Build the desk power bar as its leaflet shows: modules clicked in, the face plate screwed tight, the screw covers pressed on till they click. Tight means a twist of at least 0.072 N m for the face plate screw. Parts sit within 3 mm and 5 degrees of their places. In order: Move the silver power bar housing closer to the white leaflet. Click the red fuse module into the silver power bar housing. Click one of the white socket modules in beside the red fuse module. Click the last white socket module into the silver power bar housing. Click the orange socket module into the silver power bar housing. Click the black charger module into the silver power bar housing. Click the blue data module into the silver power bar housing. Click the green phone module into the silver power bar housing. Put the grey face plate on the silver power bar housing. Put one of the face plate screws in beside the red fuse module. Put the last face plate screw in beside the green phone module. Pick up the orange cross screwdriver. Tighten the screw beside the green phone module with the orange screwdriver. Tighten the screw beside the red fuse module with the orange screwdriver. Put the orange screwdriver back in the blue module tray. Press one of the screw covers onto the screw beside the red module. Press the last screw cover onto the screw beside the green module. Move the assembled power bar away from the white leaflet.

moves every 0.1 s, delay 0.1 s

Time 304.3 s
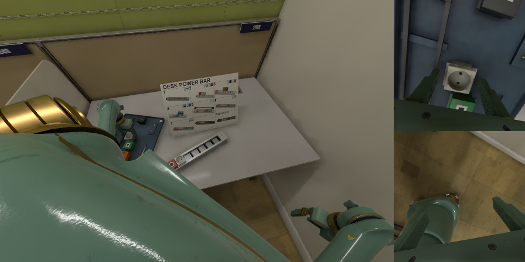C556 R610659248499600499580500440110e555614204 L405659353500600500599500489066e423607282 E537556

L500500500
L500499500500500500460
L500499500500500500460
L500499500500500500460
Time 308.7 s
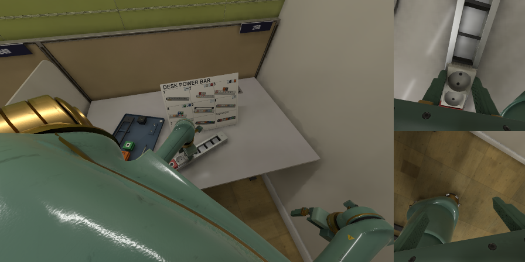C556 R610659248499600499580500440110e555614204 L489656322500600501555501416043e446614265 E537556

L499512500
L499507500
hold
hold
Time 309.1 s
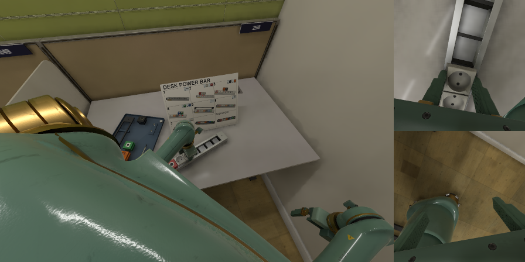C556 R610659249499600500580500440110e555614204 L489659323500600500555500416043e444613267 E537556

L500500501500500500500
hold
hold
hold
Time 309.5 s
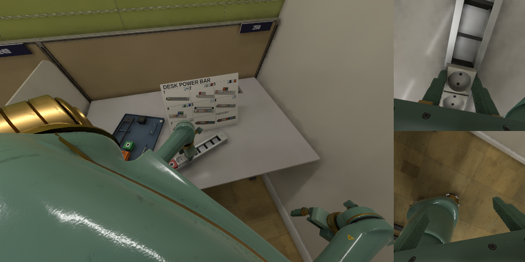C556 R610659249499600499580500440110e555614204 L489658322500600500555500416043e444613266 E537556

L500500500
hold
hold
hold
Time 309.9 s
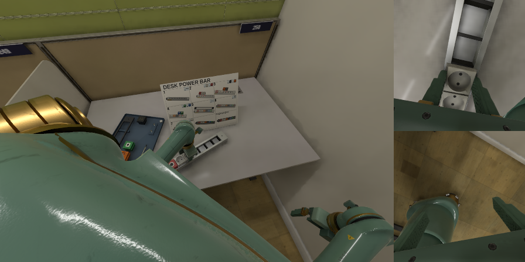C556 R610659248499600499580500440110e555614204 L489659322500600500555500416043e444613266 E537556

L500500500500500500515
hold
hold
hold
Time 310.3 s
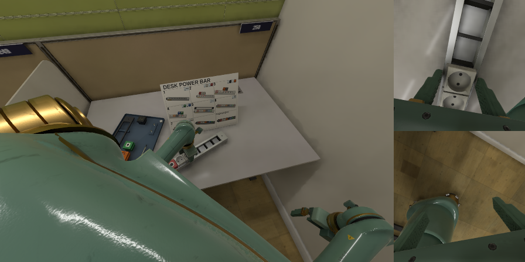C556 R610659248499600499580500440110e555614204 L490659322500600500555500416058e444613266 E537556

hold
L500493500
L499482499500499500508
L491474499500497500500
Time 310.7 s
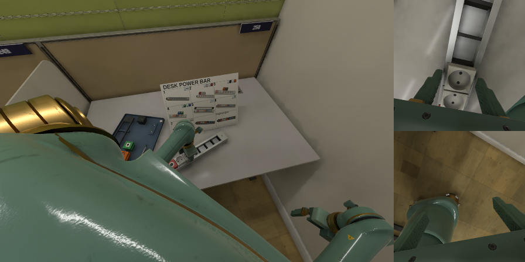C556 R610659248499600499580500440110e555614204 L489656322500600500555500416058e445613266 E537556

L479472500500494500500
L465479500500490500500
L453491500500486501500
L446500500500484501500
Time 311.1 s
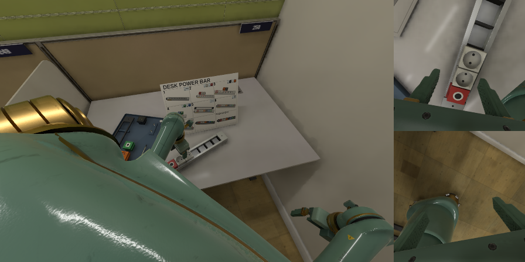C556 R610659248499600499580500440110e555614204 L478646322501600501564500423066e449613260 E537556

L445502501500484501500
L444502501500484501500
L445502500499484500500
L446501500500485500500
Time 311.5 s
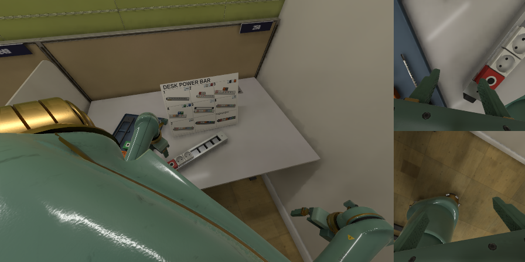C556 R610659248499600499580500440110e555614204 L455647322500600500581500441066e439611254 E537556

L446501501500485501500
L446502501500484501500
L446502501500484501500
L446501500500485501500e484494499
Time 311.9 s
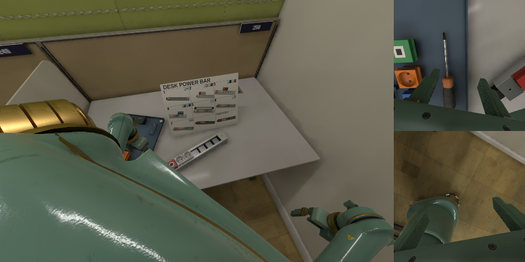C556 R610659248499600499580500440110e555614204 L431648323500600500592500462066e430608251 E537556

L446501500500485501500e485495501
L453501500500486500500e487495502
L462500500500489501500e490496503
L476500500500493501500
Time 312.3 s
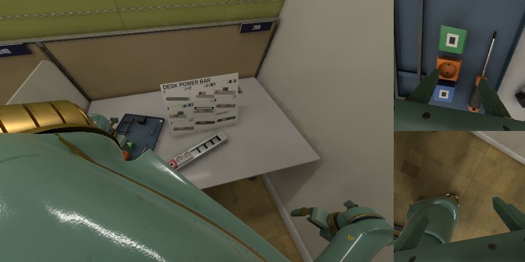C556 R610659248500600499580500440110e555614204 L410649323501600500598499482066e423605252 E537556

hold
L499500500
hold
hold
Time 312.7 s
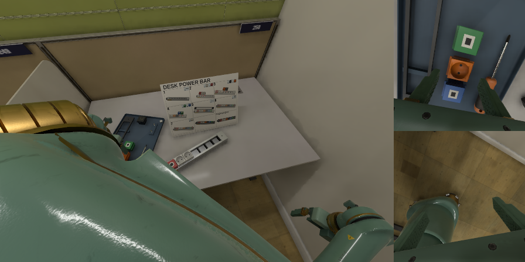C556 R610659248499600499580500440110e555614204 L405649323500600500599500487066e421605253 E537556

L500506500
L501515499501501500500
L501518499501502500500
L500516500
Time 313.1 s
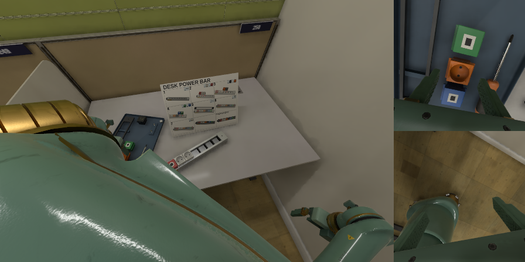C556 R610659248499600499580500440110e555614204 L406653323500600500599500486066e422605252 E537556

L500515500
L501513499
L500509499500500501500
hold
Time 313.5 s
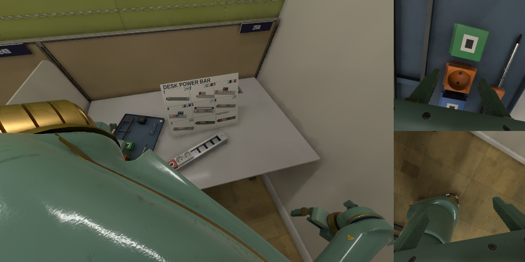C556 R610659248499600499580500440110e555614204 L406659323500600500599500485066e424606252 E537556

hold
L500499500500500500460
L500500500500500500460
L500500500500500500460
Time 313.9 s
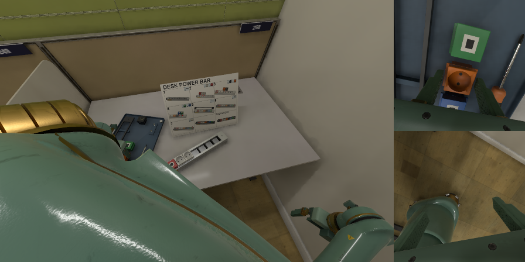C556 R610659248499600499580500440110e555614204 L406660323499600500599501485043e424606252 E537556

L500500500500500500490
L500500500500500500490
L500500500500500500490
hold
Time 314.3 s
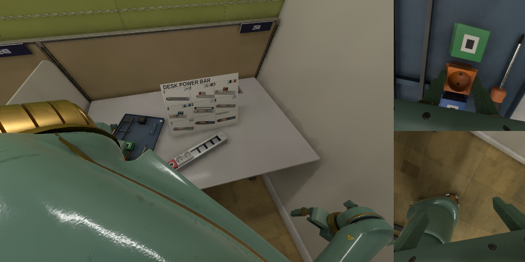C556 R610659249499600499580500440110e555614204 L406660323499600500599501485043e424606252 E537556

hold
hold
hold
L500486500
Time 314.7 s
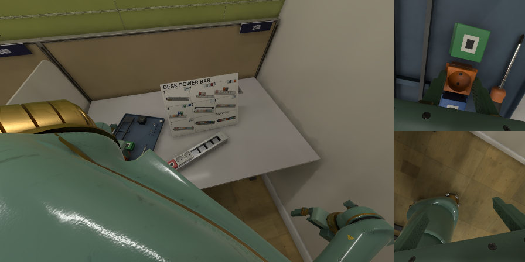C556 R610659249499600499580500440110e555614204 L406660323499600500599501485043e424606252 E537556

L502472500
L510465501500503500500
L522465501500506499500e496499503
L537478502499509499500e504503503
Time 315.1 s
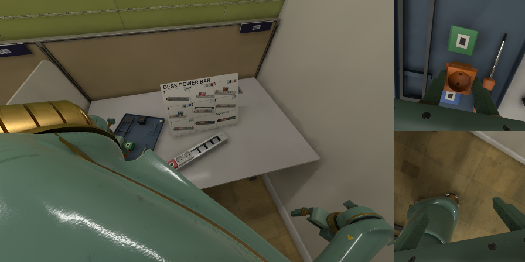C556 R610659249500600499580500440110e555614204 L409648323499600501598501482043e422605252 E537556

L548493503499512500500e511506504
L553501504500514500500e515507505
L554502503500514499500e516508506
L555501503500514499500e518508508
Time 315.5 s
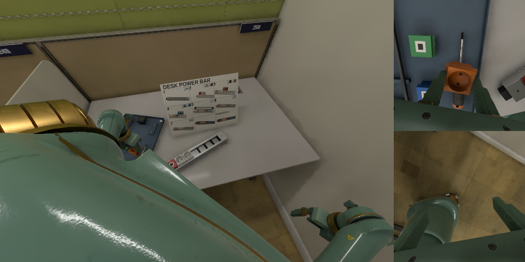C556 R610659248499600499580500440110e555614204 L429645324499600500593501464043e426607253 E537556

L554501503500514499500e519508510
L554501503500514499500e521508512
L554501503499514499500e522507513
L553501503500514499500e523506514
